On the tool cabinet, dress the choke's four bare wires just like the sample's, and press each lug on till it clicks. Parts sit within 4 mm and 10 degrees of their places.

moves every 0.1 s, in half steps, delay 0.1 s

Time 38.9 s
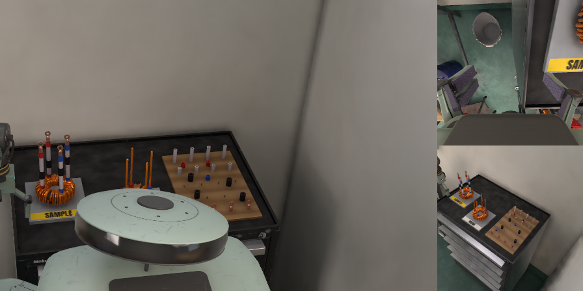C535 R392811597500600500597500523120e400786515

hold
R501486492e501480492
R502462482e504450474
R511436468e511418461
R524416460500500500460e518408453
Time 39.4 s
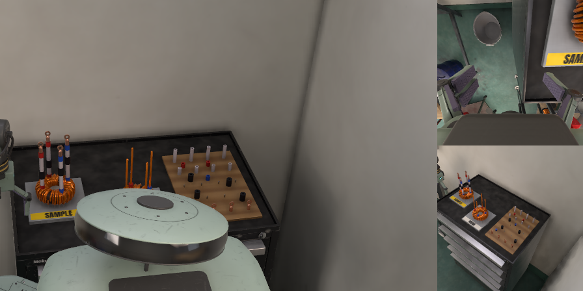C535 R392806595500600500597500523120e400781513

R546416456500500500460e518424458
R573430459500500500460e513450466
R590452469499500497460e509470478
R600466479499500497460e509474491
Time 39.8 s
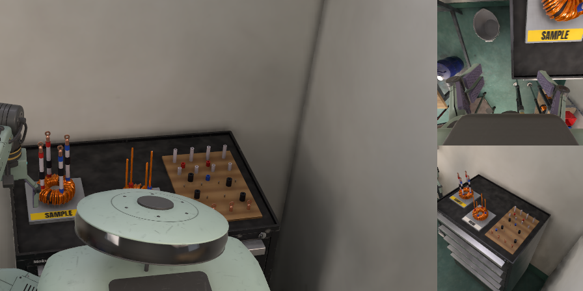C535 R404789586499600501597501523098e403766504

R608474481498500499460e511476497
R613476479498500499460e513474500
R611474478501500498460e514474503
R609472477501502498460e511478510
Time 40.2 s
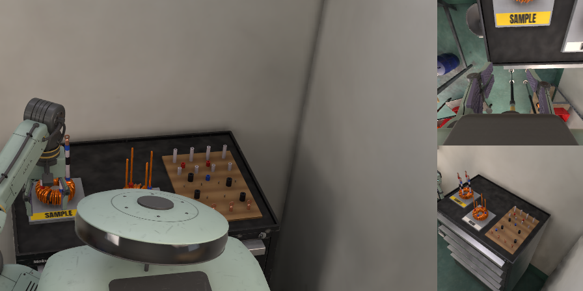C535 R424784583499600500597501524066e406760502

R607474477499502497465e512482521
R611478478e514482528
R611480478e516480533
R611478478
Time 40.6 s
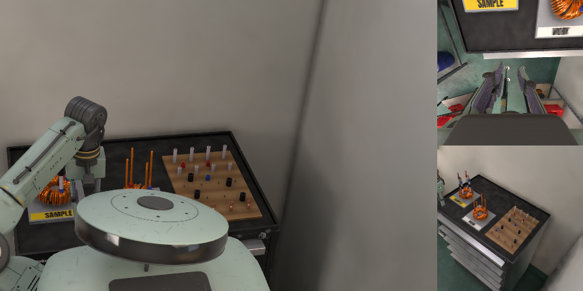C535 R450779578499600500597501523025e409755505

R608478479e520482547
R604480480e522486554
R606480480e528480554
R602478484e532480561
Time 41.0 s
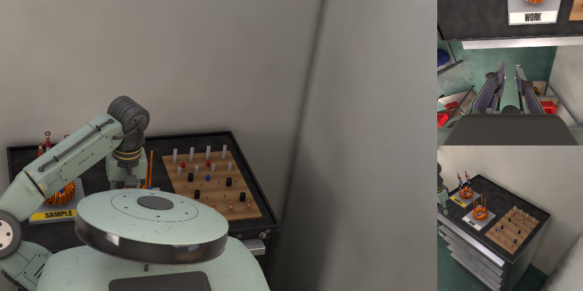C535 R473774573499600500597501523022e414750514

R585480486e528492562
R556488491e518504552
R532492494e511510537
Re503508518
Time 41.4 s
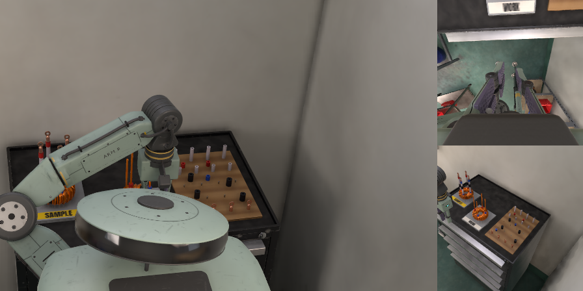C535 R488771571499600500597501523022e419747526

hold
hold
hold
B504499504
B514495515
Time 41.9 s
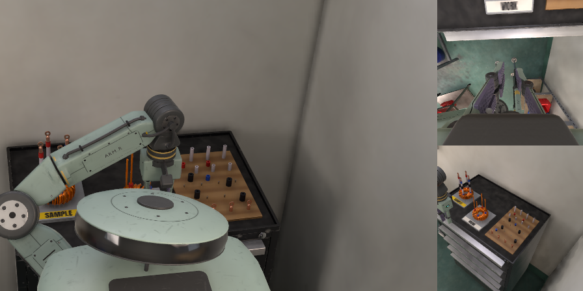C535 R489770571500600500597500523022e420748529

B529491530
B542488543
B552486552
B558484559
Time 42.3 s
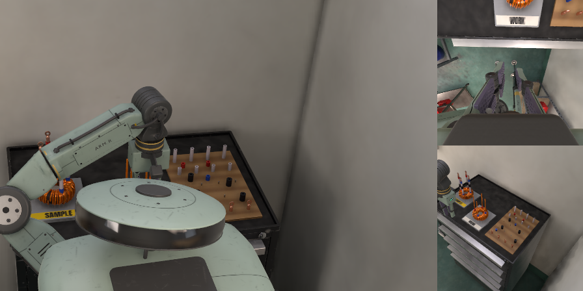C535 R480770581500600500595500530022e414748533

B558484559
B556485557
B547487548
B537489538
